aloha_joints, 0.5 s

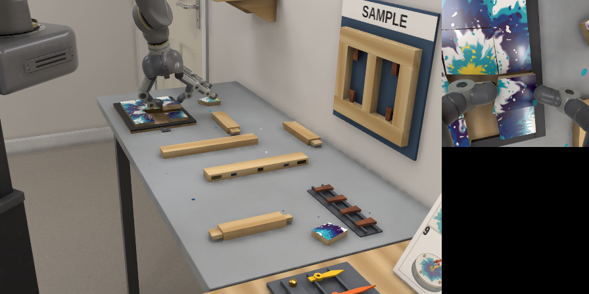R joints -1 51 2 110 -9 2 57, 627 34 859, 29 4 -96, 65 -74 17, 41, tips 0 -32 159, 30 121 160, 0 32 160, -30 124 158. Torso joints 889. Base. Camera -577 -792 1355, 80 44 -40, 48 -88 0
[-0.013, 0.899, 0.041, 1.926, -0.149, 0.029, 0.992, 0.27, 0.000, -0.032, 0.159, 0.030, 0.121, 0.160, 0.000, 0.032, 0.160, -0.030, 0.124, 0.158, 0.889, 0.000, 0.000, 0.000]

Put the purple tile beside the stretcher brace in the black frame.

[-0.017, 0.919, 0.037, 1.928, -0.143, -0.012, 0.995, 0.17, 0.000, -0.026, 0.156, 0.030, 0.125, 0.156, 0.000, 0.021, 0.156, -0.030, 0.125, 0.157, 0.889, 0.000, 0.000, 0.000]
